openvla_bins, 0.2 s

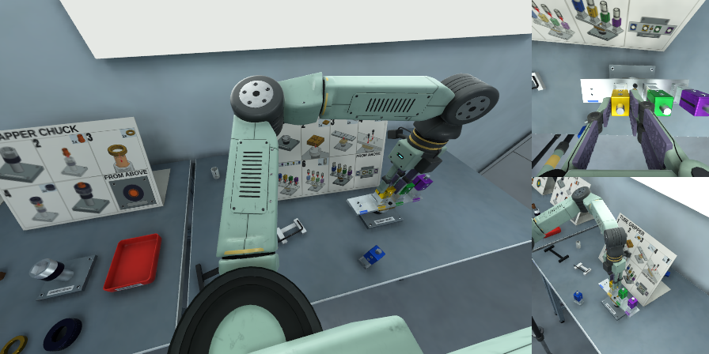R 348 25 501, 0 67 74, 97 -18 16, 27. Base. Head -12 48. Camera 539, 0 -67 -74

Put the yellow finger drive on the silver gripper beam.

128 128 128 128 128 128 93 128 128 128 128 128
